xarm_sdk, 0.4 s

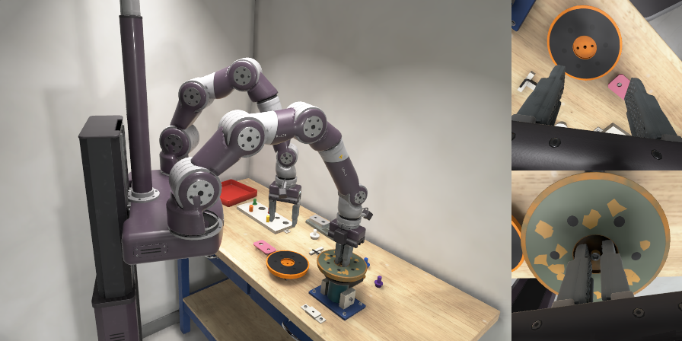R 506 -143 149, -1 0 -100, 52 -85 0, 14. L 377 36 209, 1 0 -100, -80 60 -1, 66. Base. Camera -33 -990 787, 27 90 -35, 96 -27 4
right.set_servo_cartesian([506.1, -143.3, 149.1, -180.0, 0.5, 31.6])
right.set_gripper_position(130)
left.set_servo_cartesian([377.3, 36.1, 208.6, -179.6, 0.0, -126.9])
left.set_gripper_position(597)
base.move(0.0, 0.0, 0.0)

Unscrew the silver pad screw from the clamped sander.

right.set_servo_cartesian([505.3, -142.5, 149.2, -180.0, 0.4, 38.1])
right.set_gripper_position(4)
left.set_servo_cartesian([377.1, 36.2, 208.7, -179.6, 0.1, -126.9])
base.move(0.1, 0.2, 0.0)
